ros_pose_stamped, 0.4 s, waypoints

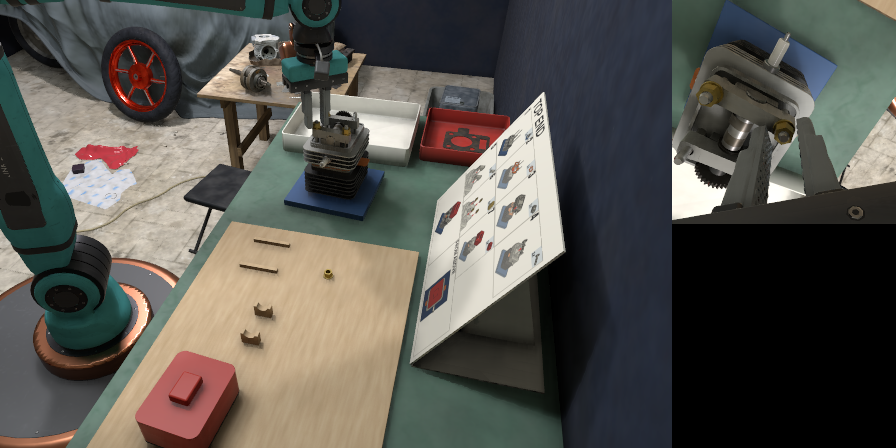R 597 46 959, 0 0 -100, -95 -31 0, 21. Camera 543 -861 1442, 8 77 -63, 100 -10 0
pose: {position: {x: 0.5965, y: 0.0456, z: 0.9591}, orientation: {x: -0.808, y: 0.589, z: -0.002, w: 0.000}}
gripper: {position: 0.0213}

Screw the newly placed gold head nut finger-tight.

pose: {position: {x: 0.5966, y: 0.0457, z: 0.9589}, orientation: {x: -0.940, y: 0.342, z: -0.002, w: 0.001}}
gripper: {position: 0.0063}
